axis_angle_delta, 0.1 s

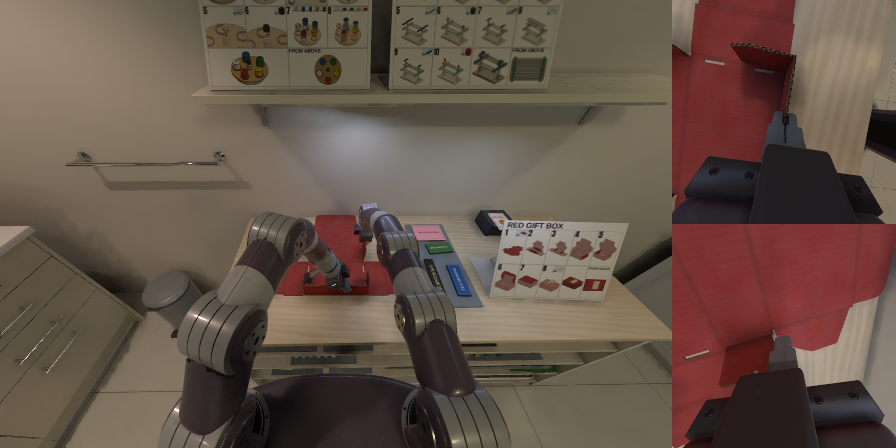R 695 -124 58, 29 0 -96, 96 0 29, 0. L 453 -43 65, 0 -42 -91, -100 2 -1, 6. Base. Camera 23 -1 797, 72 0 -69, -1 -100 0

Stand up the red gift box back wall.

right position: -1.2 0.1 1.5; rotation: 0.01 1.00 0.00 2.7; gripper: 0.0
left position: -0.1 0.0 -1.0; rotation: -0.35 0.91 -0.21 0.6; gripper: 0.0
base: 0.0 0.0 0.0
